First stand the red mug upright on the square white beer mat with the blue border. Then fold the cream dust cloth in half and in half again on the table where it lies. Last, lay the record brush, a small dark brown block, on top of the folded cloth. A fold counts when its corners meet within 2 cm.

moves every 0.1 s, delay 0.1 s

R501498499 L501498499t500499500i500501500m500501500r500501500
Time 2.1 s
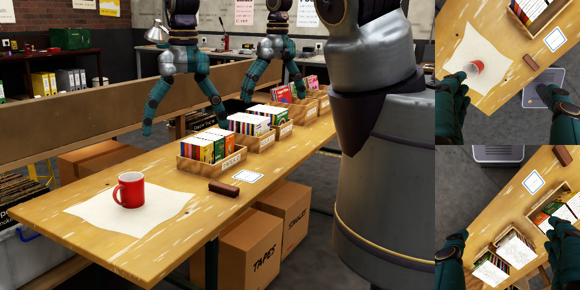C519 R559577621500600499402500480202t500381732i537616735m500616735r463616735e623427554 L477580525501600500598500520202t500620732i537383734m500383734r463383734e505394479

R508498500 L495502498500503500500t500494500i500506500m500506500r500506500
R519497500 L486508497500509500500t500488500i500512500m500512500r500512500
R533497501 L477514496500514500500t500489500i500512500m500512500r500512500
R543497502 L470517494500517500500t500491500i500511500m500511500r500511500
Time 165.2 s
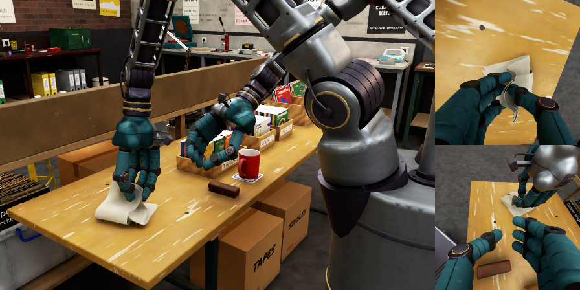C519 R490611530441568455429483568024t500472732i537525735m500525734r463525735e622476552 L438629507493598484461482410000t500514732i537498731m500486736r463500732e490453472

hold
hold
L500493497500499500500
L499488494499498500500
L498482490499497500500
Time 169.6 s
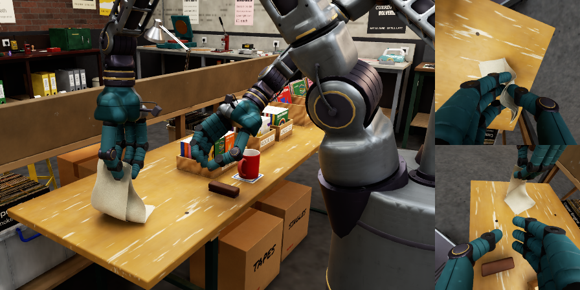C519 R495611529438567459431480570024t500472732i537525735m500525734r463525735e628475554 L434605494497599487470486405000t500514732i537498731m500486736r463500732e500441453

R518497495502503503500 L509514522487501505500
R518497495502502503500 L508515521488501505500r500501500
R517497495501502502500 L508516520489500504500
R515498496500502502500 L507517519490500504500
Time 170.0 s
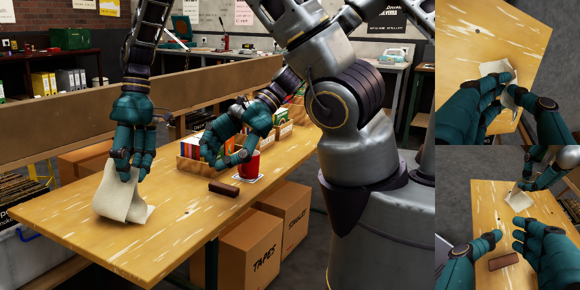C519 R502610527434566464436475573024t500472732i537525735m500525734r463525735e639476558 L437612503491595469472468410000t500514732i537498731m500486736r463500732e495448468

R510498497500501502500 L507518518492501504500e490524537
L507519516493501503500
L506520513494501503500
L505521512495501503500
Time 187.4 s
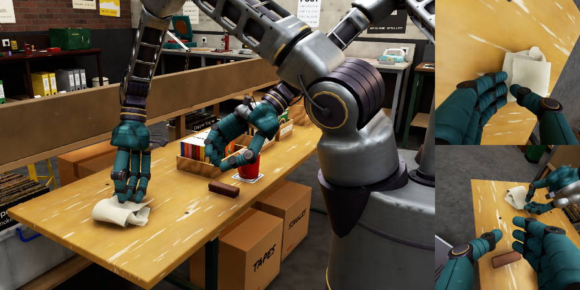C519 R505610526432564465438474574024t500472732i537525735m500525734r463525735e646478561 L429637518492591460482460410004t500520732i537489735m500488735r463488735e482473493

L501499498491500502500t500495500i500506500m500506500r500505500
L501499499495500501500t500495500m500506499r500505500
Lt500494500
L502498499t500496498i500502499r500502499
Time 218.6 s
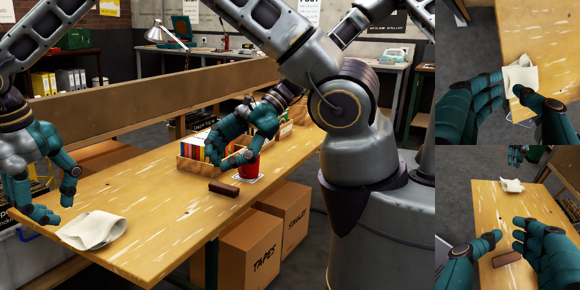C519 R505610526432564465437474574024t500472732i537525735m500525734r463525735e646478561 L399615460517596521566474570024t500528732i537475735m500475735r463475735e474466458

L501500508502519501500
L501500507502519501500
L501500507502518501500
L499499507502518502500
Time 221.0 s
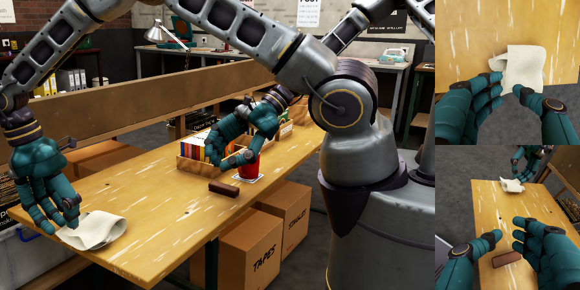C519 R505610526432564465437474574024t500472732i537525735m500525734r463525735e646478561 L399633471527596503581479446024t500528732i537475735m500475735r463475735e465480463

L509504494499500507500
L509505495499500509500
L508504496499501511500
L507504497500501512500
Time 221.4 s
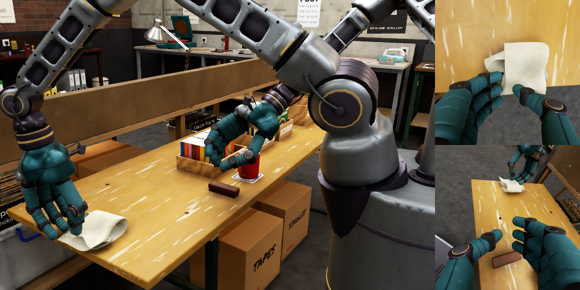C519 R505610526432564465437474573024t500472732i537525735m500525734r463525735e646478561 L402636469518598502583486446024t500528732i537475735m500475735r463475735e469474463

L506504498500501513500
L504502498500500509500
L503499500500500504500
L501500500
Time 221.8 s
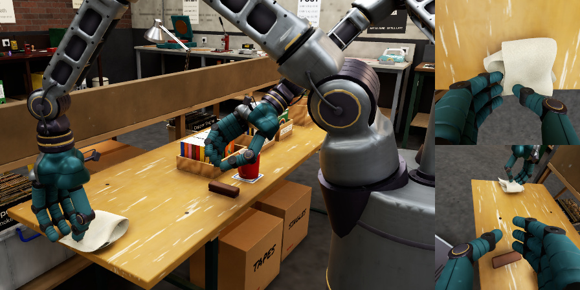C519 R505610526432564465437474573024t500472732i537525735m500525734r463525735e646478561 L403638468501600501583500445024t500527731i537475735m500475735r463475735e475466462

Lt500500501
hold
hold
L501500501498500499500
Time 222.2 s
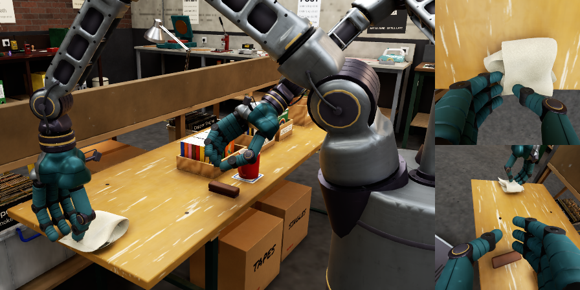C519 R505610526432564465437474574024t500472732i537525735m500525734r463525735e646478561 L403638468501600501583500445024t500527732i537475735m500475735r463475735e475466462

L502501503496500499500
L506501509496500500500
L511500515498500500500
L515500520
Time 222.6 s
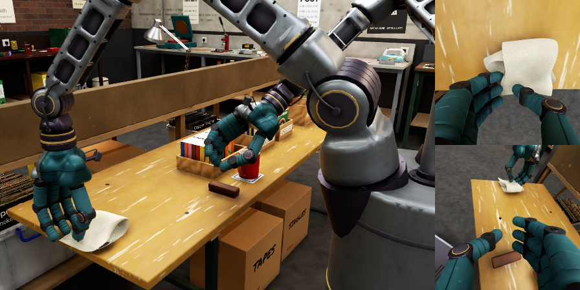C519 R505610526432564465437474574024t500472732i537525735m500525734r463525735e646478561 L404638470502600497583497445023t500527732i537476735m500475735r463475735e475466466

L516500521t500501501e505500517
L516500521i500499500
L516500522t500501500
L515500521
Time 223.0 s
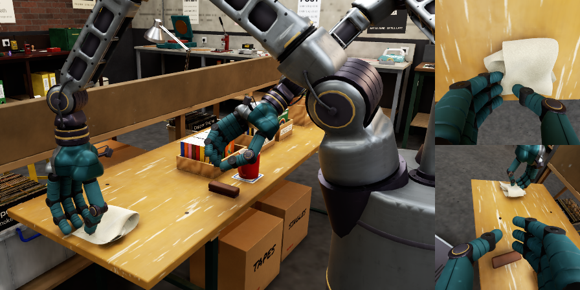C519 R505610526432564465437474574024t500472732i537525735m500525734r463525735e646478561 L410638478502600497583497445024t500527732i537476734m500475735r463475735e478465471

L516500522
L516500521
L516500521
L513500518t500501501
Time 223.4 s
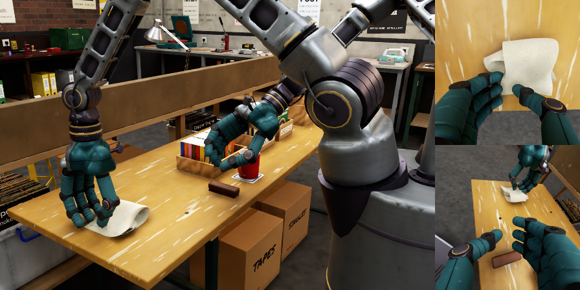C519 R505610526432564465437474574024t500472732i537525735m500525734r463525735e646478561 L415638487502600496583497445024t500527732i537476734m500475735r463475735e481463475

L511500514
L507500508
L504500503t500501500i500499501
hold
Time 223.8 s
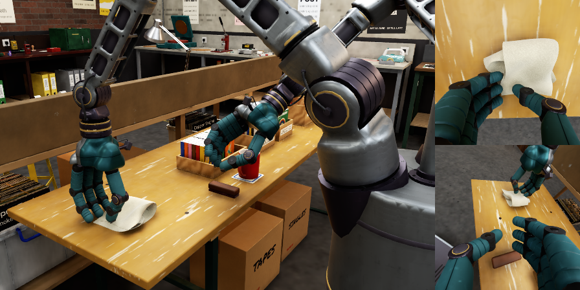C519 R505610526432564465437474574024t500472732i537525735m500525734r463525735e646478561 L419638493502600496583496445024t500527732i537476734m500475735r463475735e483462478

Lt500502500
hold
L501497501
L501494501i500498501
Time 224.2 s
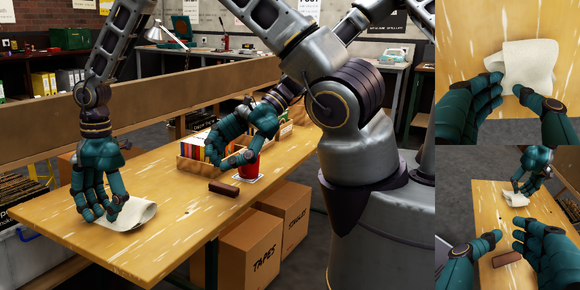C519 R505610526432564465437474574024t500472732i537525735m500525734r463525735e646478561 L419638493502600497583496445024t500528732i537476734m500475735r463475735e483462478

L499489501501500500500
L498484500502500501500t500499500i500500499
L497477500503500501500i500501499
L496471501502500502500
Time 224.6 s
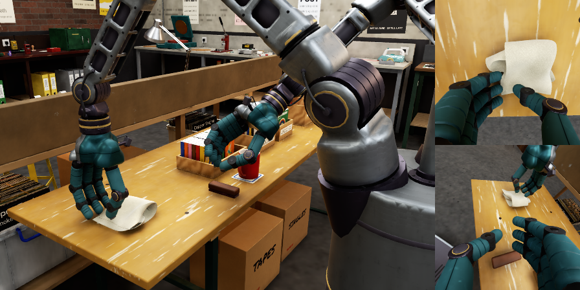C519 R505610526432564465437474574024t500472732i537525735m500525734r463525735e646478561 L419635493502600498583498445025t500528732i537474735m500475735r463475735e485460476

L491465501501500501500
L487464501
L484467500
L484473499
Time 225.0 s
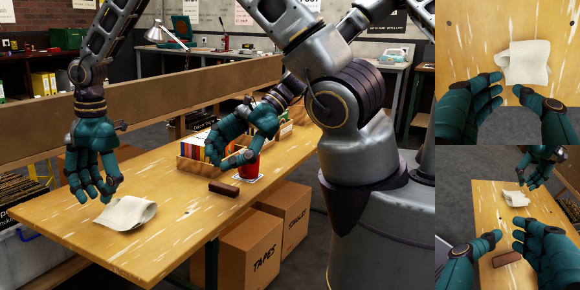C519 R505610526432564465437474573024t500472732i537525735m500525734r463525735e646478561 L415622494499600500583501445024t500528732i537475734m500475735r463475735e489454471

L489482499
hold
hold
hold
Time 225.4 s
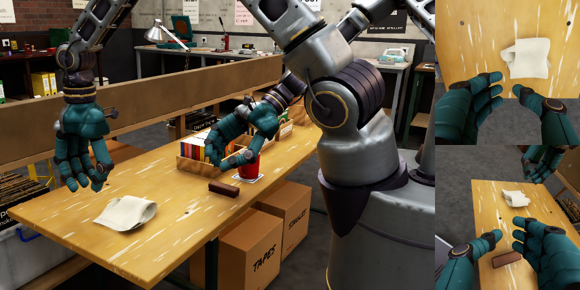C519 R505610526432564465437474574024t500472732i537525735m500525734r463525735e646478561 L410615494500600500583500445024t500527732i537475734m500475735r463475735e490453470

hold
hold
hold
L501498500
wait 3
R508489502501500499500 L510495504500495500500t500505500i500495500m500495500r500495500
R515480506501500498500 L521493510500489500500t500510500i500490500m500490500r500490500
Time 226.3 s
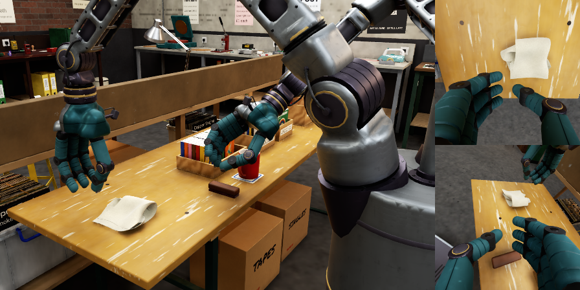C519 R505610526432564465437474574024t500472732i537525735m500525734r463525735e646478561 L410615494500600500583500445024t500527732i537475734m500475735r463475735e490453470

R522469510502500497500 L531490515500485501500t500515500i500485500m500485500r500485500
R527464512502499496500 L535489518500483501500t500514500i500487500m500487500r500487500
R530460515503499495500 L536489519500482500500r500491500
R533460518503498495500 L535489518500482499500i500496500m500496500
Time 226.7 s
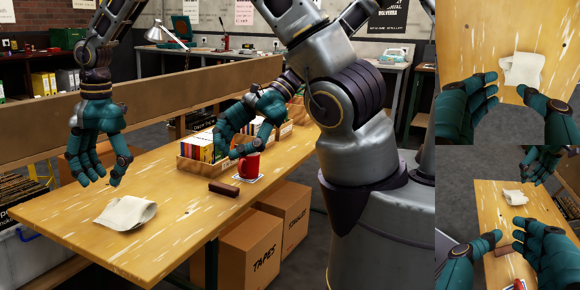C519 R513599530434567467437474573024t500472732i537525735m500525734r463525735e651464552 L421612500499600500593501463051t500541732i537461734m500461735r463461735e497447471

R535463521503498495500 L535490518500482499500
R538468525503498494500 L536491519500482499500
R540475529502498494500 L537492519500482498500
R541480531502498494500 L536492518500482498500
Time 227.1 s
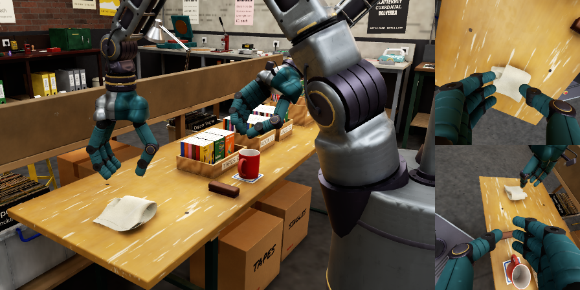C519 R528585539439573469434475571024t500472732i537525735m500525734r463525735e659447536 L435609508499600500599501490059t500545732i537458734m500457735r463457735e506441471

R541486533503498494500 L536493517500482499500
R541489534503498494500 L537494516500482499500
R542491535503499494500 L537495516500482499500
R542492536503499495500 L538496517500483499500
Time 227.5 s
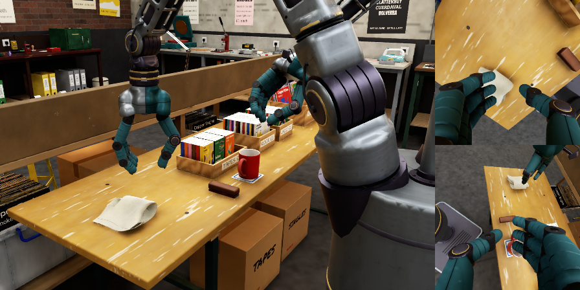C519 R545579553445578471431477569024t500472732i537525735m500525734r463525735e666442529 L450607516499600500598501518060t500545732i537457734m500457735r463457735e513437472

R542492535503499495500 L538498516500483499500
R542492536503499494500e503499497 L538499515500482499500
R541491535503499494500 L538500515501482499500
R541491534503498494500 L538501514501482499500
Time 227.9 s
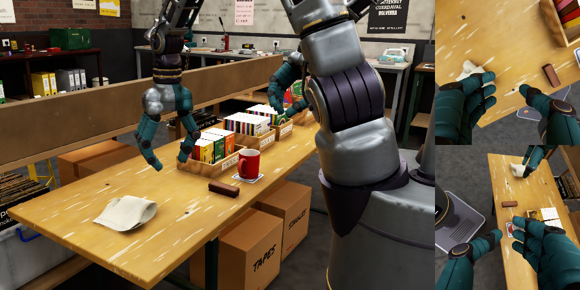C519 R562576569450582473429479567024t500472732i537525735m500525734r463525735e671440526 L466606523499600500590501544060t500545732i537457734m500457735r463457735e521434474

R542492535503499494500 L539502514500482499500
R541493535503499494500 L539502514500483499500
R537493532503499495500 L539503513500483499500
R531493526503499496500 L538504513501483499500
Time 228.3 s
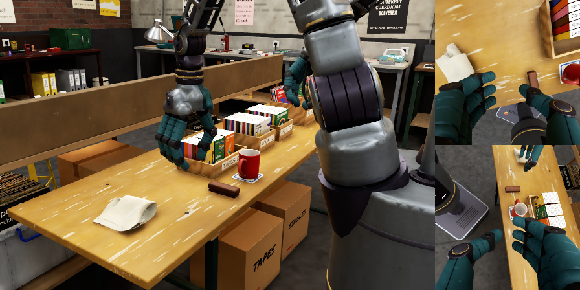C519 R579573583456587476427481565024t500472732i537525735m500525734r463525735e674440526 L482608529499600500575501566060t500545732i537457734m500457735r463457735e529432478

R519496514 L539505513501484499500
R508498504501500498500 L540505513500486500500
L540505513500492500500
L536504512
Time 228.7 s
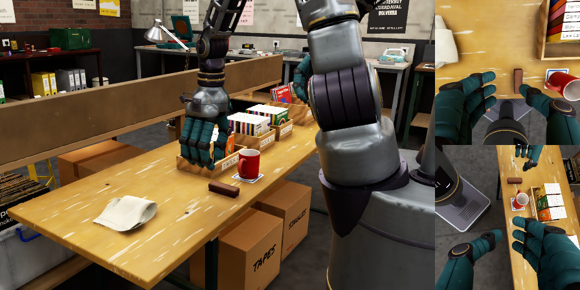C519 R588572590459588477426482565024t500472732i537525735m500525734r463525735e676441527 L498611535499600500556501583060t500545732i537457734m500457735r463457735e539432485

L523502507
hold
hold
hold
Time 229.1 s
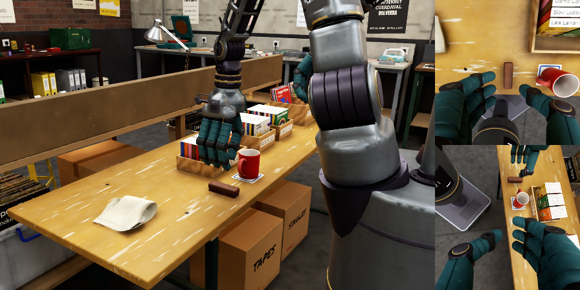C519 R588572591460589477426483564024t500472732i537525735m500525734r463525735e675441527 L508612538498600499554502584060t500545732i537457734m500457735r463457735e546432489

L500498499501500499500
L501500500t500497500i500503500m500503500r500503500
L501509500i500501500m500502500r500502500
L500520501500500499500t500493498i500503499m500504499r500504499
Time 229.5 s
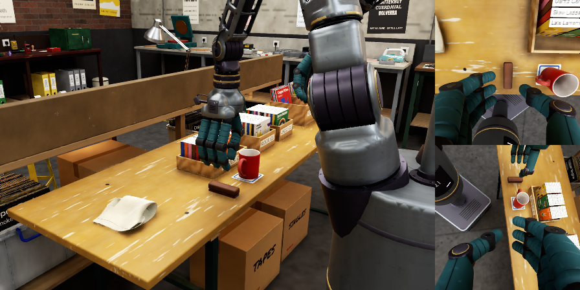C519 R588572590460589478426483564024t500472732i537525735m500525734r463525735e675441526 L508613538500600500554500584059t500545732i537458734m500458735r463457735e544432489

L500532502t500499500i500501500m500501500r500501500
L500538503501500499500t500495499i500503500m500503499r500503499
L500537501t500501501i500501501m500500501r500501500
R501498499 L500530499
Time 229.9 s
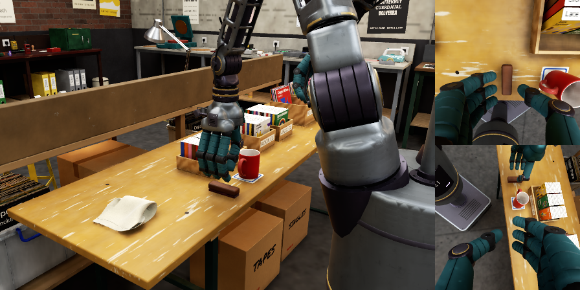C519 R588572591460589478426482564024t500472732i537525735m500525734r463525735e675441526 L508625540501600499554501584052t500541731i537460734m500461734r463460734e540439500

L501522499m500499500
L501515499
L501507499
L501501499
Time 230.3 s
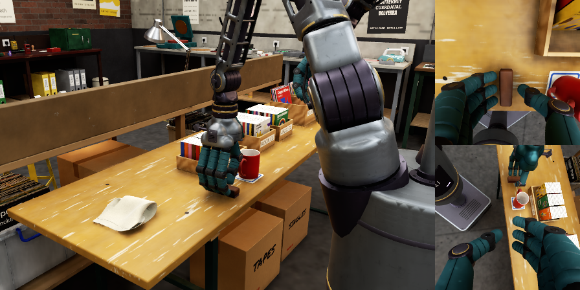C519 R588572591460589478426482564024t500472732i537525735m500525734r463525735e675441526 L507637540501600499555500584052t500541732i537461735m500461734r463461734e535446508

hold
hold
Lt500497500i500504500m500502500r500502500
Lt500495500i500506500m500504500r500504500
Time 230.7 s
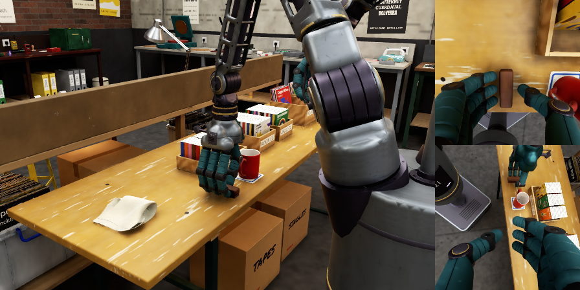C519 R588572591460589478426483564024t500472732i537525735m500525734r463525735e675441526 L508637540501600500554499584052t500541732i537461735m500460734r463461734e534446508

Lt500495500i500506500m500504500r500504500
Lt500495500i500506500m500504500r500504500
Lt500495500i500506500m500504500r500504500
Lt500495500i500506499m500504500r500504500
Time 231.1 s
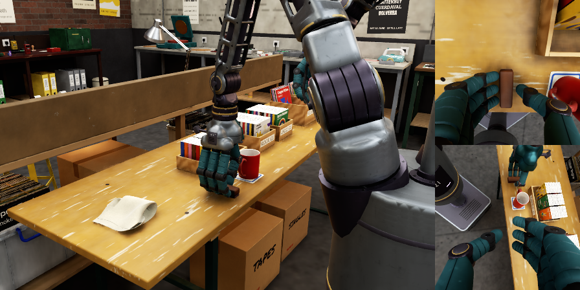C519 R588572591460589478426483564024t500472732i537525735m500525734r463525735e675441526 L507637540501600500554499584043t500536732i537467735m500465734r463465734e534446508

Lt500495500i500506499m500504500r500504500
Lt500495500i500506500m500504500r500504500
Lt500501500i500499500m500504500r500499500
Lt500501500i500499500m500504500r500499500
